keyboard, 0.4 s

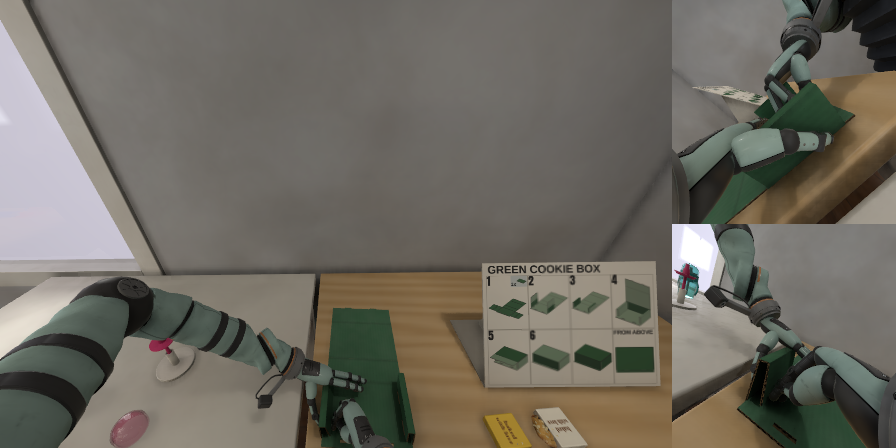R -12 603 214, -49 83 26, -7 -34 94, 0, tips 11 51 98, 17 32 101, 3 42 105. L -25 627 275, 28 96 -8, -96 28 -1, 81, tips 70 -23 86, 22 -120 81, 4 -129 86. Base. Camera 1382, -1 48 87, 100 2 0

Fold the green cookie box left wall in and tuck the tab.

R> f2 L> f5 s5 k3
